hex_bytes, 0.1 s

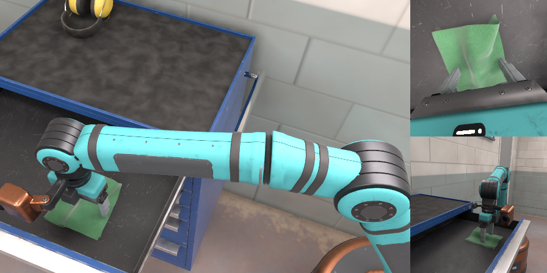R -219 797 424, 0 100 0, 94 0 -34, 88. Camera 1667, 6 78 63, 100 -7 0

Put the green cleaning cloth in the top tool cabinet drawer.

800800733800800800343
